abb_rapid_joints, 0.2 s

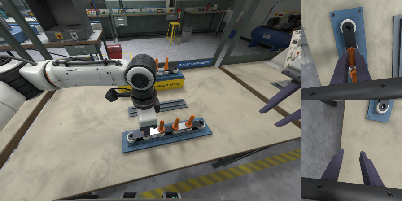R joints 107 82 -80 118 -75 112 -63, 335 -388 188, 0 0 -100, 98 20 0, 40. L joints 91 18 -85 113 93 -94 17, 345 19 76, -1 0 -100, 98 21 -1, 15. Torso joints 332. Base. Camera 151 0 452, 69 0 -72, 0 -100 0
T_ROB_R: MoveAbsJ [106.7,82.2,-79.8,117.8,-74.7,112.2,-62.9], vmax, fine, tool0;
T_ROB_R: g_MoveTo 40.2;
T_ROB_L: MoveAbsJ [90.7,18.2,-85.3,112.6,93.1,-94.3,16.5], vmax, fine, tool0;
T_ROB_L: g_MoveTo 15.1;
Set_torso [332.1];
Set_base [0.0,0.0,0.0];

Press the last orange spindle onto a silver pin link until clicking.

T_ROB_R: MoveAbsJ [106.7,82.2,-79.9,117.9,-74.7,112.1,-62.9], vmax, fine, tool0;
T_ROB_L: MoveAbsJ [91.0,18.3,-85.0,112.9,93.0,-94.3,16.7], vmax, fine, tool0;
T_ROB_L: g_MoveTo 6.1;
Set_base [0.0,0.1,0.0];
